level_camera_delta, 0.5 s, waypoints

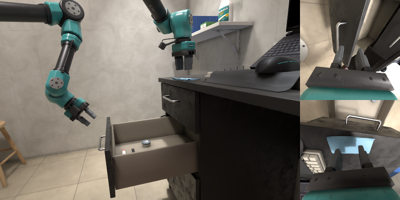R 150 8 742, 2 100 2, -53 0 85, 44. L -292 220 726, 69 72 4, 71 -69 16, 34. Camera 428, -1 20 98, 100 6 0

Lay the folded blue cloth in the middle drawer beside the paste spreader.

R502501503499507502500 L498586503512488484500
